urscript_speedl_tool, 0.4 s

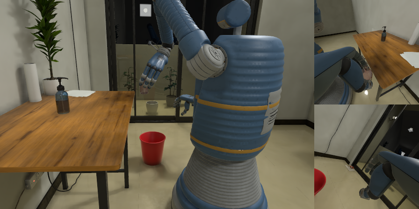R 222 637 1858, -33 86 38, -55 -51 66, 80, tips 26 22 198, 37 127 200, 7 128 200, -22 129 194. L -83 272 1344, -45 89 5, 7 -2 100, 48, tips 27 -38 198, 37 -111 200, 7 -112 200, -22 -106 194. Camera 1100, 1 30 95, 100 -2 0

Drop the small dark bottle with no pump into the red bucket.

speedl(in_tool([0.000, 0.000, 0.000, 0.00, 0.00, 0.00]), a=5) # right
rq_move(122) # right
set_thumb([0.000, 0.000, 0.000]) # right
set_index([0.000, 0.000, 0.000]) # right
set_middle([0.000, 0.000, 0.000]) # right
set_ring([0.000, 0.000, 0.000]) # right
speedl(in_tool([-0.102, 0.153, 0.111, -0.43, 0.00, 0.56]), a=5) # left
rq_move(201) # left
set_thumb([0.000, 0.000, 0.000]) # left
set_index([0.000, 0.000, 0.000]) # left
set_middle([0.000, 0.000, 0.000]) # left
set_ring([0.000, 0.000, 0.000]) # left
